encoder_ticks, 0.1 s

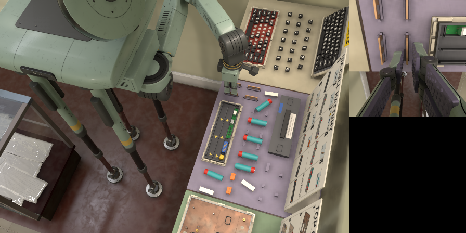R joints -94 111 57 135 52 97 -49, 485 80 873, 0 0 -100, 0 -100 0, 12. Torso joints 495. Camera 655 -615 1991, -26 41 -87, 94 32 -12
981,3305,2699,3583,2642,3146,1486,12,495

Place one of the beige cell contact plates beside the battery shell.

981,3305,2698,3584,2643,3145,1486,12,495
